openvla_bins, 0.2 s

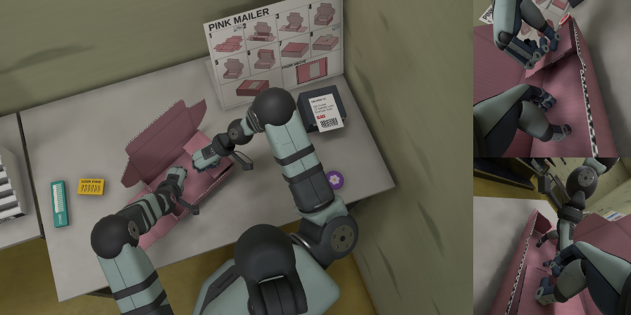R -96 35 1338, -11 36 92, -93 29 -23, 3, tips 14 16 90, 16 26 70, 5 37 62, -9 33 56. L -166 82 1376, 0 32 95, -14 94 -31, 46, tips 13 -10 104, 18 -68 105, 3 -69 105, -10 -69 102. Base. Camera 2143, 0 -33 -95

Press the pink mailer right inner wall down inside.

128 128 128 128 128 128 11 128 128 128 128 128 128 128 128 128 128 128 128 128 128 128 128 128 128 136 128 128 128 128 128 128 128 128 128 128 128 128 128 128 128
